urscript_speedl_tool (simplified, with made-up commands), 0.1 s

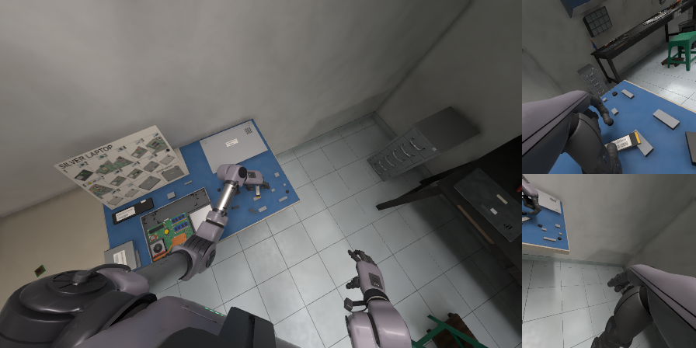R 335 733 -96, 0 100 0, 32 0 95, 96, tips 15 -12 123, 26 105 124, 5 106 125, -16 106 122, -40 102 103. L -17 865 256, 9 99 -14, -96 6 -26, 18, tips 16 -24 109, 23 -70 110, 5 -44 74, -11 -40 66, -27 -38 59. Base. Head 19 69. Camera 1709, 0 93 36, 100 0 0

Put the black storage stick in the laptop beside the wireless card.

right: speedl(in_tool([0.000, 0.000, 0.000, 0.00, 0.00, 0.00]), a=5)
right: rq_move(0)
right: set_thumb([0.000, 0.000, 0.000])
right: set_index([0.000, 0.000, 0.000])
right: set_middle([0.000, 0.000, 0.000])
right: set_ring([0.000, 0.000, 0.000])
right: set_little([0.000, 0.000, 0.000])
left: speedl(in_tool([-0.014, 0.004, 0.047, -0.05, -0.01, 0.03]), a=5)
left: rq_move(207)
left: set_thumb([0.000, 0.000, 0.000])
left: set_index([0.000, 0.000, 0.000])
left: set_middle([0.000, 0.000, 0.000])
left: set_ring([0.000, 0.000, 0.000])
left: set_little([0.000, 0.000, 0.000])
set_base([0.000, 0.000, 0.00])
set_head([0.00, 0.00])
